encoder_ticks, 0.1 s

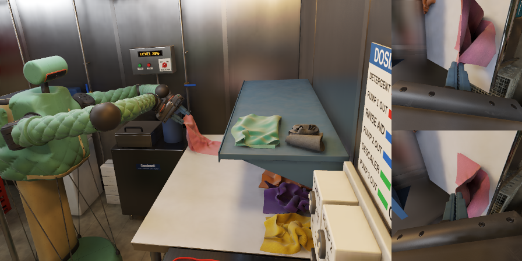R joints 104 11 -97 112 -131 76 0, 710 246 1090, 72 27 -64, -60 -22 -77, 2. L joints 61 80 -52 132 57 -62 -43, 697 390 1087, 76 -13 -64, -63 11 -77, 2. Torso joints 628. Base. Camera 1305 -1334 1646, -29 89 -34, 96 28 -8
3226,2173,944,3321,562,2910,2049,2,2740,2955,1455,3551,2696,1337,1555,2,628,0,0,2048

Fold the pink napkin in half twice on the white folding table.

3226,2173,944,3321,563,2910,2050,0,2741,2955,1455,3551,2696,1337,1555,0,628,0,0,2048
